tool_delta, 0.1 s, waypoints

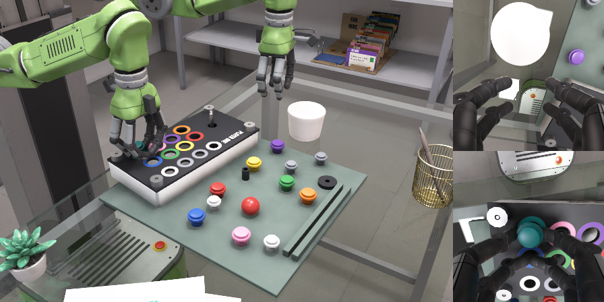R -182 480 738, 0 100 0, 65 0 76, 23, tips 18 -19 146, 18 20 147, -18 8 143, -18 -7 143. L 104 432 922, 0 100 0, -41 0 -91, 40, tips 19 28 147, 18 -28 147, -18 -28 147, -18 28 147. Base. Camera 551, -1 55 84, 100 2 0

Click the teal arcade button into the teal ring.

R498501502500500502485t500510497i500486496m500500500r500500500 L500500500500500500499i500501500m500501500r500499500 B500500500
